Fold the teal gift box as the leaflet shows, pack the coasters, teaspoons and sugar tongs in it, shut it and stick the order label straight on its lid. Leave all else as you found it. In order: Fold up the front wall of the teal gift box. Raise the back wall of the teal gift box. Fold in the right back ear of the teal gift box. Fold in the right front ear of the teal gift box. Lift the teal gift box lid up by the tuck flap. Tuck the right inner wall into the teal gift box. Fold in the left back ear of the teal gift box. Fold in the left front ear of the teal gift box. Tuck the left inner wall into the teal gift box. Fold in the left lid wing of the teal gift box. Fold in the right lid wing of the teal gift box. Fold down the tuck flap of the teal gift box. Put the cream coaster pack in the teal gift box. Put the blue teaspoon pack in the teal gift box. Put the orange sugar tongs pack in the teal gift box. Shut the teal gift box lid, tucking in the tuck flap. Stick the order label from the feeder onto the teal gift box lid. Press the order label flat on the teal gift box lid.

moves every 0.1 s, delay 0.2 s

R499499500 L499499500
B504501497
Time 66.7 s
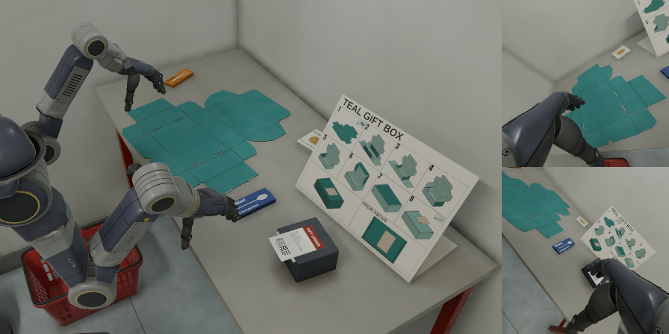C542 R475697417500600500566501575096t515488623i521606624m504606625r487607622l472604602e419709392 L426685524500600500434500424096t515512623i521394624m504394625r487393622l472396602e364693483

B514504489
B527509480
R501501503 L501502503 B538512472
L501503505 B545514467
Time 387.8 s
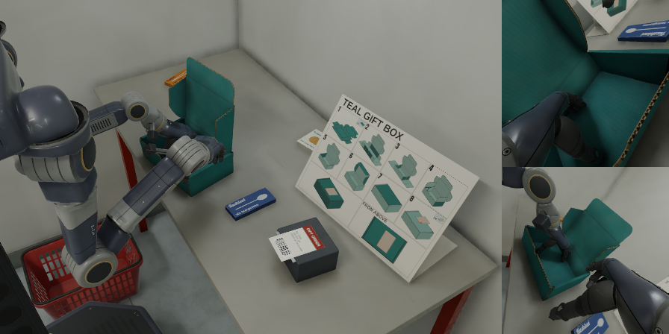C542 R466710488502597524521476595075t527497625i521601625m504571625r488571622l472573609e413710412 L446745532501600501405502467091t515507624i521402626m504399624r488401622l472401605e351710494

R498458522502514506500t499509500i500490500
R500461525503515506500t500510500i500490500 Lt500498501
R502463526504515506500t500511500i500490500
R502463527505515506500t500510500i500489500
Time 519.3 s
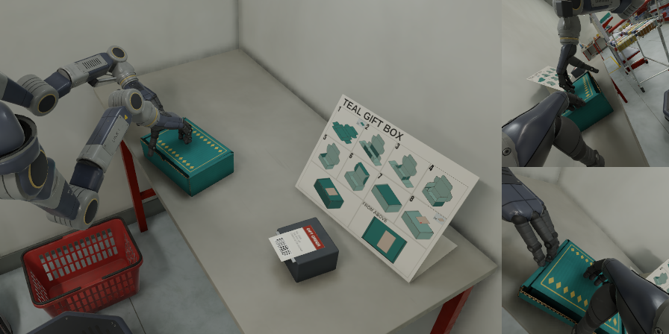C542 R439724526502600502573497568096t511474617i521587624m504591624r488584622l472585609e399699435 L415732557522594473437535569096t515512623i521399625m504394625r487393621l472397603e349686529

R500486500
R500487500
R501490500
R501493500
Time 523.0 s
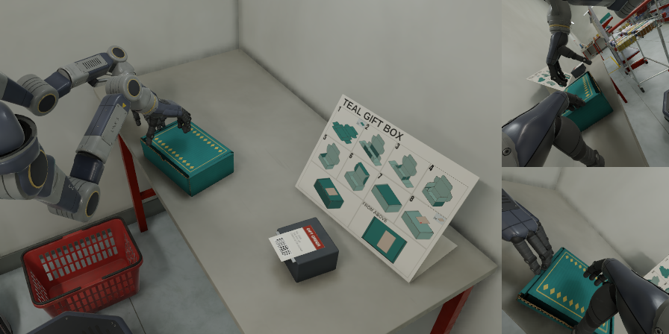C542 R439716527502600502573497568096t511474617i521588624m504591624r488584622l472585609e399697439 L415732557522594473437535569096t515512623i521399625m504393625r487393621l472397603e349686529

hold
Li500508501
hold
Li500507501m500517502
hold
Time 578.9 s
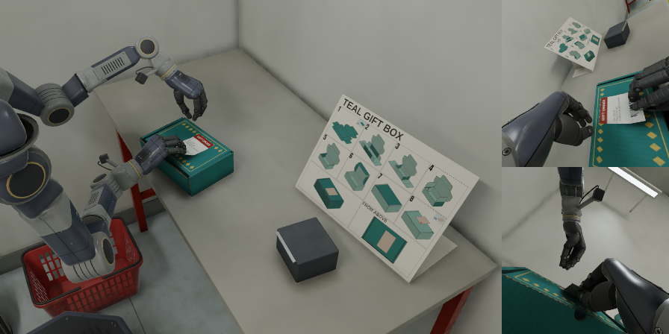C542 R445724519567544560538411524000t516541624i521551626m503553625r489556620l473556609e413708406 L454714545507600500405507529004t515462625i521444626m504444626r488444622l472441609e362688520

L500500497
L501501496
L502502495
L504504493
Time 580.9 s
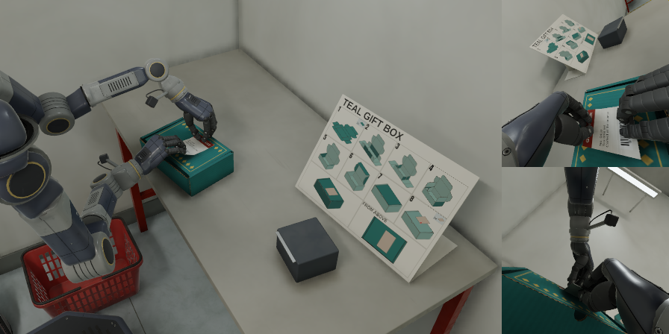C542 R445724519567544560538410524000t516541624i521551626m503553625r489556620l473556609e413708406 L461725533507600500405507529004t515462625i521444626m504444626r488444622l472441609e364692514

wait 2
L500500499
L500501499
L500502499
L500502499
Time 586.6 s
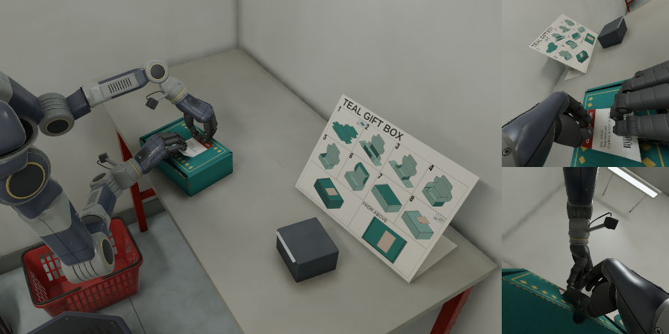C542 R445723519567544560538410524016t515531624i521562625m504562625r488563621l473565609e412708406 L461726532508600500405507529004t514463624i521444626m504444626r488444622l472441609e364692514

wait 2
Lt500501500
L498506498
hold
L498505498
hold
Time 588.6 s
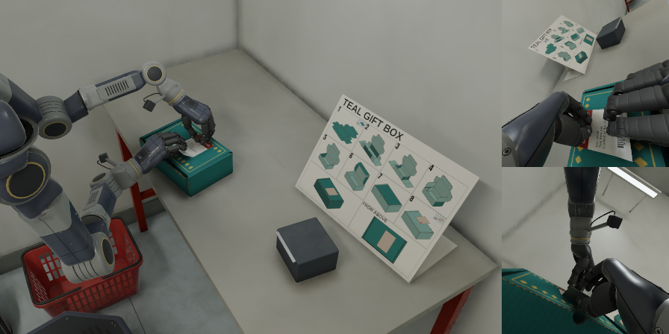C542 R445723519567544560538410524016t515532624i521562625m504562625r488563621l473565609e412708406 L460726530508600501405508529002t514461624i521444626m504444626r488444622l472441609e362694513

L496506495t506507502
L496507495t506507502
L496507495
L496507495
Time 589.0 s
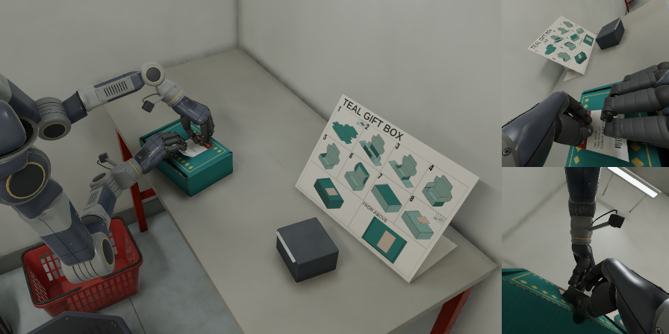C542 R445723519567544560538410524016t515532624i521562625m504562625r488563621l473565609e412708406 L459726530508600501405508529002t515461624i521444626m504444626r488444622l472441609e362694512

L496506495t505507502
L496506495t504507502
L496507495
Lt504508502
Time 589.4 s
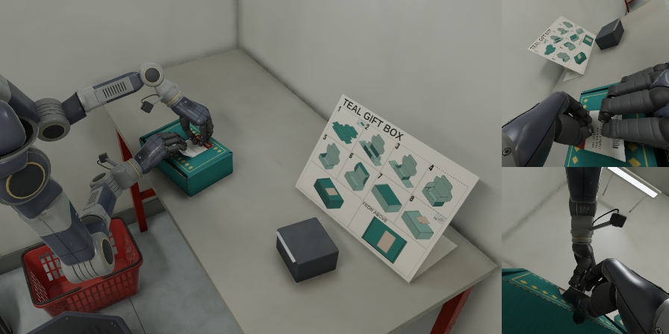C542 R445723519567544560538410524016t515532624i521562625m504562625r488563621l473565609e412708406 L459726529508600501405508529003t516462624i521444626m504444626r488444622l472441609e361695512

L496507496
L496506496t503508502
L496506496
L497507496t503509502
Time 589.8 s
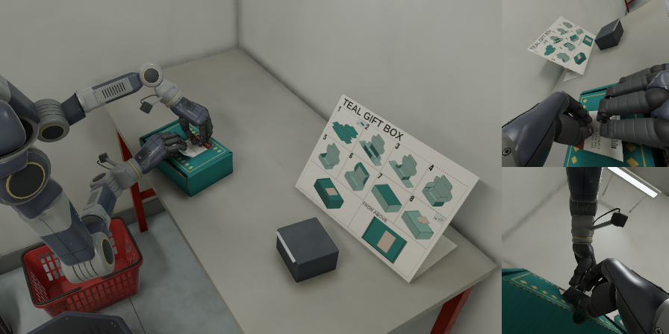C542 R445723519567544560538410524016t515532624i521562625m504562625r488563621l473565609e412708406 L458726528508600501405508529003t516462624i521444626m504444626r488444622l472441609e361695512

L497507496
hold
Lt503509502
L496506496
hold
L497507497
hold
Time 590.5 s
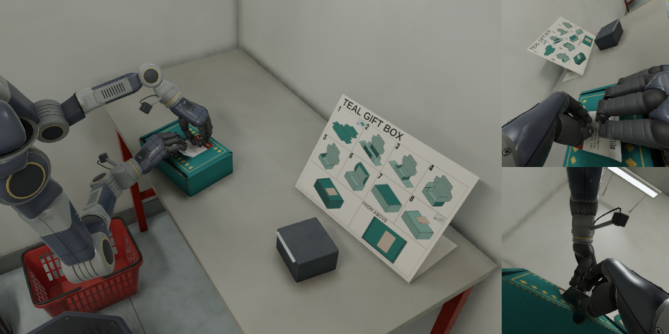C542 R445723519567544560538410524016t515532624i521562625m504562625r488563621l473565609e412708406 L458726528508600501405508529004t515463624i521444626m504444626r488444622l472441609e361696511

hold
L497506497
Lt502508503
hold
L497507497t502508502
hold
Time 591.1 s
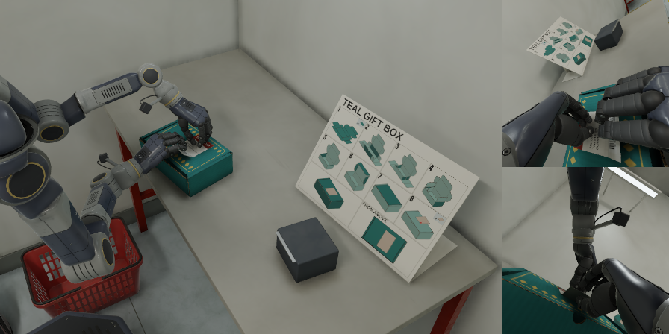C542 R445723519567544560538410524016t515532624i521562625m504562625r488563621l473565609e412708406 L458726528508600501405508529004t515463625i521444626m504444626r488444622l472441609e361696511

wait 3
R499499499
R497499497
R496500496 L497506498
R496500497
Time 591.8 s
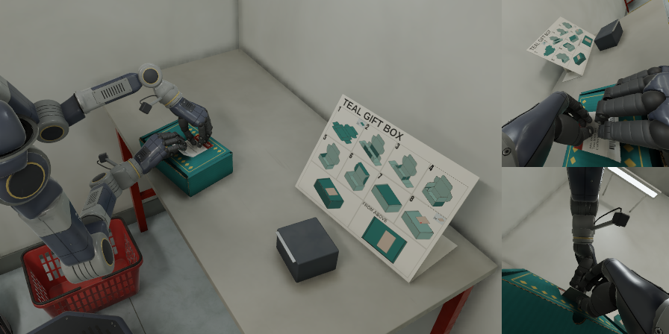C542 R444723519567544560538410524016t515532624i521562625m504562625r488563621l473565609e412708406 L458726528508600501405508529004t515463625i521444626m504444626r488444622l472441609e361696511

R497499497
R497498497
R497498497
R497498497
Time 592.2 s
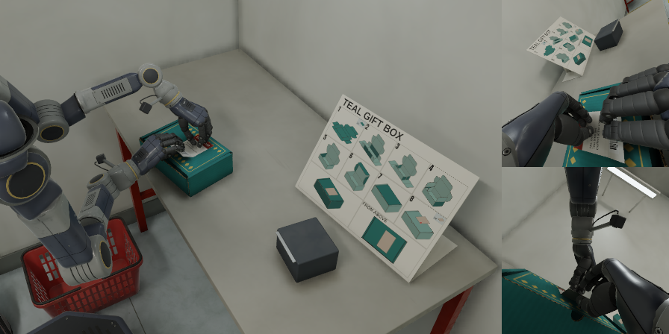C542 R443723518567544560538410524016t515532624i521562625m504562625r488563621l473565609e411709404 L458726528508600501405508529004t515463625i521444626m504444626r488444622l472441609e361696511

R497498497
R497497497
R497497497
R498498496
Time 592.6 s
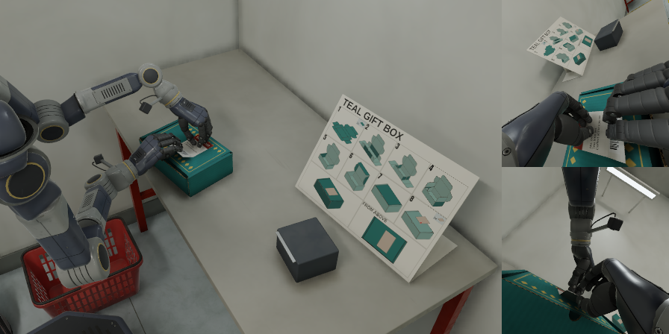C542 R442722517567544560538410524016t515532624i521562625m504562625r488563621l473565609e410709403 L458726528508600501405508529004t515463625i521444626m504444626r488444622l472441609e361696511

R498498496 Lt502507501
R497497497
R497497498
R497498498 L497506497
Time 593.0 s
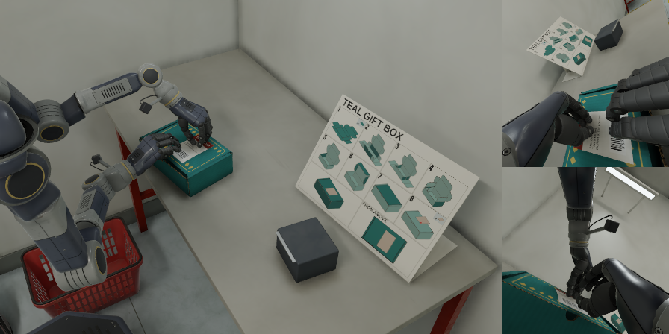C542 R441721515567544560538410524016t515532624i521562625m504562625r488563621l473565609e409709401 L458726528508600501405508529004t515463624i521444626m504444626r488444622l472441609e361696511

R497498497 Lt501507502
R496497497
hold
hold
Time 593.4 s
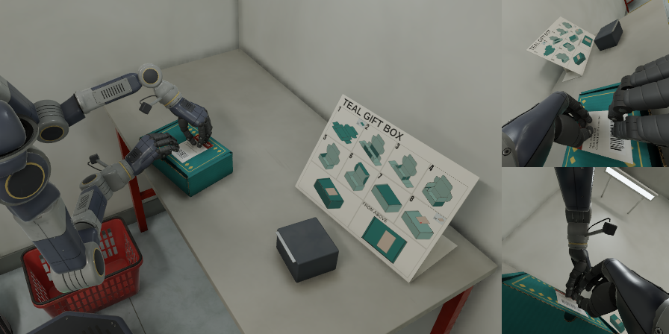C542 R439720514567544560538410524016t515532624i521562625m504562625r488563621l473565609e408710400 L458726528508600501405508529004t515463624i521444626m504444626r488444622l472441609e360696511

hold
R500499499 Lt502507502
hold
R500498497
R499496495 Lt503507502
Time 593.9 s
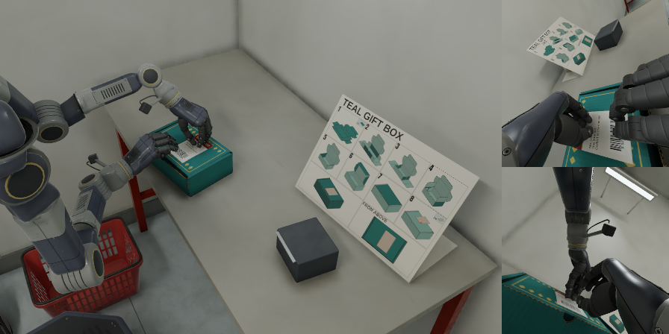C542 R439719514567544560538410524016t515532624i521562625m504562625r488563621l473565609e408710400 L458726527508600501405508529004t515463624i521444626m504444626r488444622l472441609e360696511

R499494493
R499493491
R500492489
R500492487499500500500
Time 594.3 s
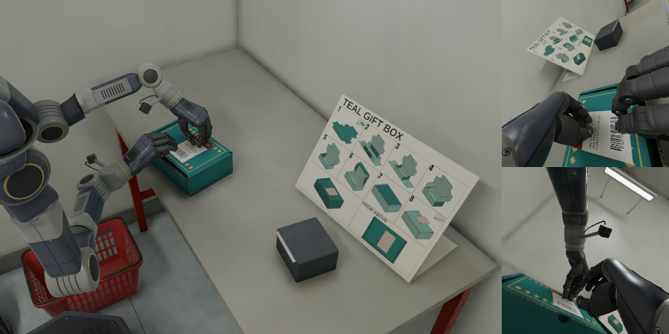C542 R439717511567544560538411524016t515532624i521562625m504562625r488563621l473565609e405710397 L458726528508600501405508529004t515463624i521444626m504444626r488444622l472441609e360696511

R502491483499501499500
R504490480
R506491479500500499500
R508491478499500498500
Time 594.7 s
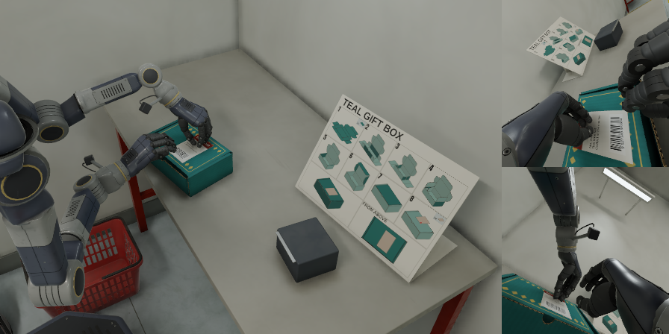C542 R440713505567544559537411525016t515532624i521562625m504562625r488563621l473565609e398710389 L458726528508600501405508529004t515463624i521444626m504444626r488444622l472441609e361696511

R509491477
R509492476500501498500
R509494476499501498500
R508494478
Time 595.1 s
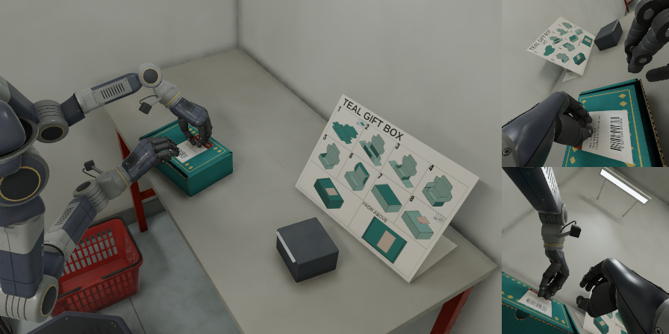C542 R444710495569543558535410526016t515532624i521562625m504562625r488563621l473565609e386708381 L458726527508600501405508529004t515463624i521444626m504444626r488444622l472441609e361696511

R507495481499501499500 Lt503506502
R506496484
R504496488500500499500 Lt504506502
R503497491500500499500
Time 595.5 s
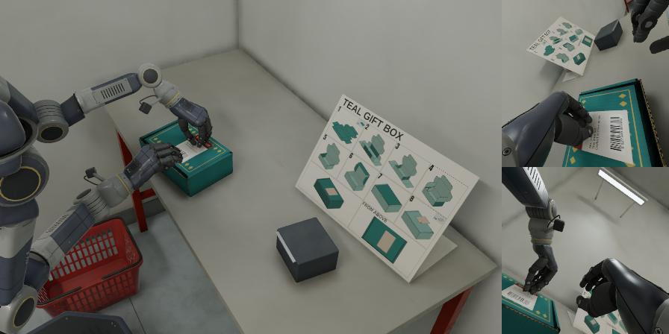C542 R448708486570543557534410527016t515532624i521562625m504562625r488563621l473565609e380705375 L458726527508600501405508529004t515463624i521444626m504444626r488444622l472441609e361696511

R503498494
R501499497
hold
hold
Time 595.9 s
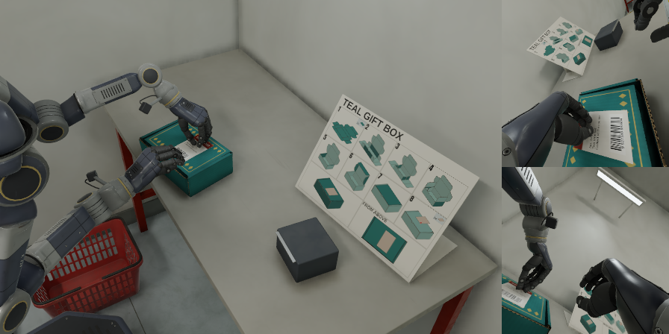C542 R449707484570543557533410527016t515532624i521562625m504562625r488563621l473565609e378704373 L458726528508600501405508529004t515462625i521444626m504444626r488444622l472441609e361696511

Lt503507501
L496506496
L495506495
L493506492
L490505490
L489505489
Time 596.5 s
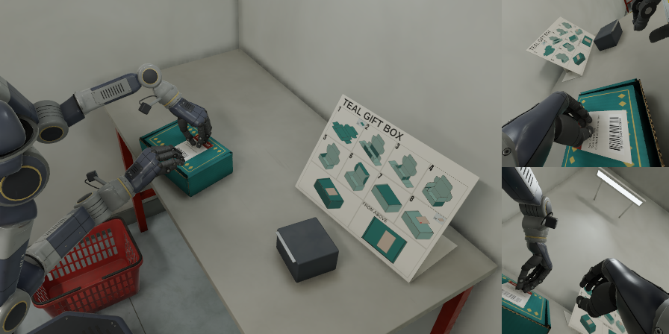C542 R449707484570543557533410527016t515532624i521562625m504562625r488563621l473565609e378704373 L457726527508600501405508529004t515463624i521444626m504444626r488444622l472441609e360697511

L490506489t503505502
L490506488
L489506488
L488506489t503504501
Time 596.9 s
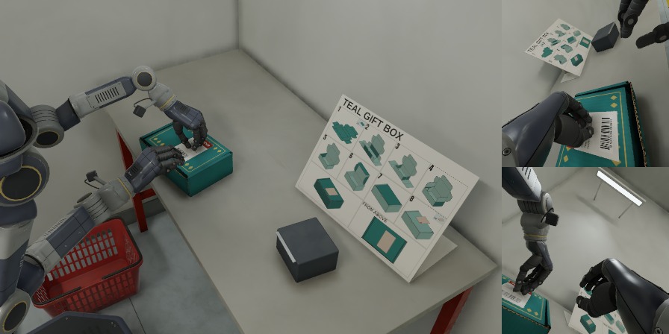C542 R449707484570543557533410527016t515532624i521562625m504562625r488563621l473565609e378704373 L454726523508600501405508529005t515464625i521444626m504444626r488444622l472441609e356699508

L489506489
L490506489
L493505489
L498505488
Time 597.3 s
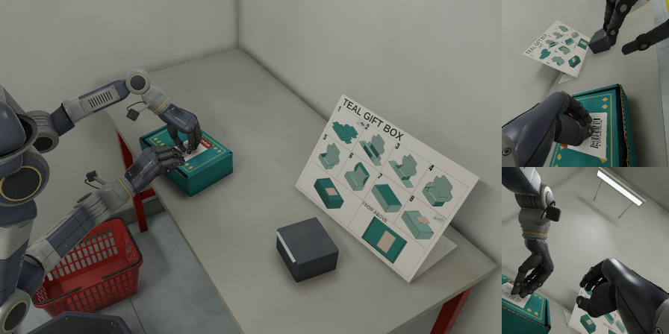C542 R449707484570543557533410527016t515532624i521562625m504562625r488563621l473565609e378704373 L450726519508600501405508529004t515462624i521444626m504444626r488444622l472441609e353702505

L502505488
L505505488
L507505489
L508505491t504499500
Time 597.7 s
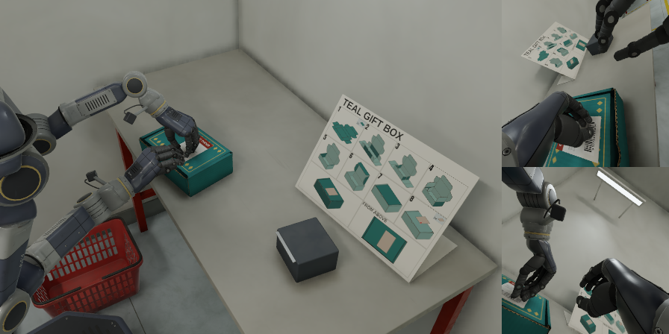C542 R449707484570543557533410527016t515532624i521562625m504562625r488563621l473565609e378704373 L450726516508600501405507529008t514467625i521444626m504444626r488444622l472441609e354702504

L508505495t505496500
L508504500t504494499
L509504504t503492499
L510504506t500491498
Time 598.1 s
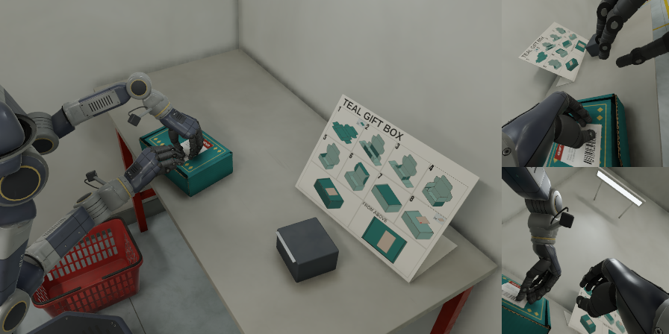C542 R449707484570543557533410527016t515532624i521562625m504562625r488563621l473565609e379704374 L454726514507600501405507529011t518470626i521444626m504444626r488444622l472441609e356700505

L509503507t498492498
L509502508t497493498
L509502508t496496499
L508502507t496498500
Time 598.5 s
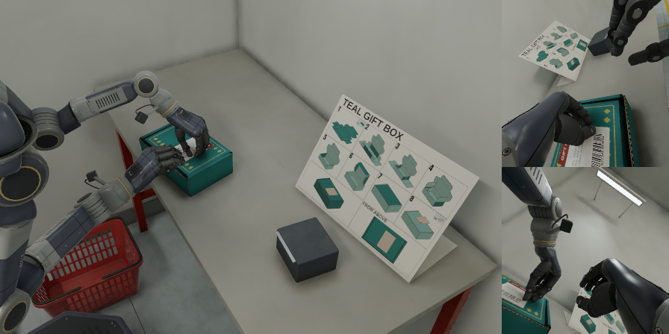C542 R449707484570543557533410527016t515532624i521562625m504562625r488563621l473565609e378704374 L459726517507600500405507529001t519460624i521444626m504444626r488444622l472441609e360698508

L508502507t496500500
L508502508t496502500
L509503508t496503500m500499500
L509503508t497504501
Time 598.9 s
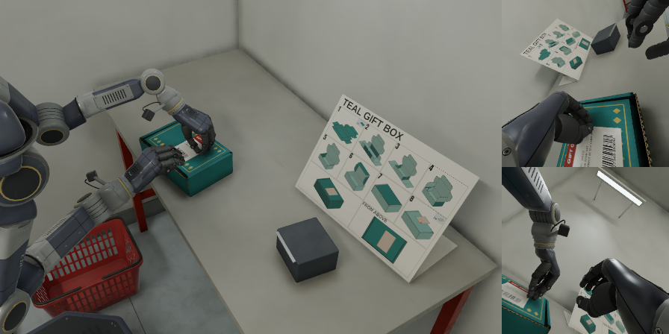C542 R449707484570543557533410527016t515532624i521562625m504562625r488563621l473565609e378704373 L463726521507600500405507529000t516458623i521444626m504444625r488444622l472441609e363695510

L508503508t497504501
L508503509t497505501
L509504509
L507504509t496505501
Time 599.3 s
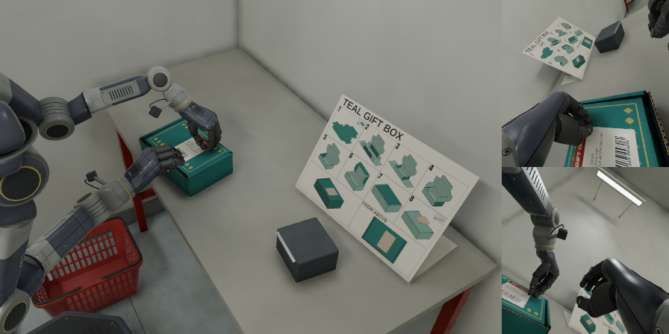C542 R449707484570543557533410527016t515532624i521562625m504562625r488563621l473565609e379704373 L466726524507600500405507529001t516460624i521444626m504443625r488444622l472441609e367692512

L504504509
L499504509
L494504509t495504501
L491504510
